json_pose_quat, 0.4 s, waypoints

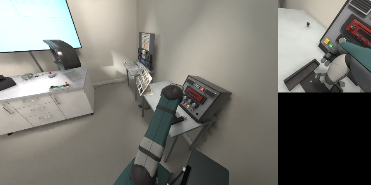R 192 -667 158, 25 0 -97, -18 -98 -5, 33, tips 15 23 124, 21 71 125, 4 71 125. Base. Head -50 36. Camera -6 106 808, 52 -62 -58, -77 -64 0
{"arm": {"position": [0.192, -0.667, 0.158], "rotation": [0.013, -0.988, 0.092, -0.127], "gripper": 0.033, "thumb": [0.015, 0.023, 0.124], "index": [0.021, 0.071, 0.125], "middle": [0.004, 0.071, 0.125]}, "base": [0.000, 0.000, 0.000], "head": [-0.872, 0.622]}

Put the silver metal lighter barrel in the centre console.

{"arm": {"position": [0.193, -0.667, 0.158], "rotation": [0.013, -0.988, 0.091, -0.126]}, "base": [-0.017, 0.000, -0.017], "head": [-0.874, 0.622]}
